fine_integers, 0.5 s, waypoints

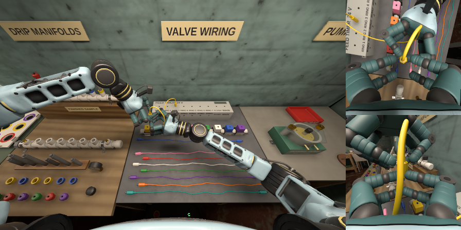R 447 109 204, 27 96 8, 96 -27 -4, 3, tips 19 -10 107, 19 10 107, -19 4 107, -19 -4 107. L 441 103 223, 4 -40 -91, -99 -16 3, 22, tips 19 19 109, 19 -19 109, -19 -19 109, -19 19 109. Base. Head 0 49. Camera 132 1 592, 66 0 -75, 0 -100 0
44688,10866,20366,-13553,-9879,-14241,297,1858,-954,10652,1857,963,10661,-1857,434,10668,-1857,-445,10652,44137,10252,22258,21554,-18142,4226,2202,1856,1892,10927,1857,-1930,10893,-1857,-1919,10889,-1857,1948,10904,0,0,0,-12,8496

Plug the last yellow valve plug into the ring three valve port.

44687,10877,20359,-13503,-9954,-14196,0,1860,475,9377,1857,-1136,8365,-1857,-1664,8271,-1857,1597,8412,44019,10675,21844,23673,-18408,2655,2188,1855,1881,10913,1857,-1881,10925,-1857,-1848,10905,-1857,1940,10913,-15,-44,-2,-19,8498
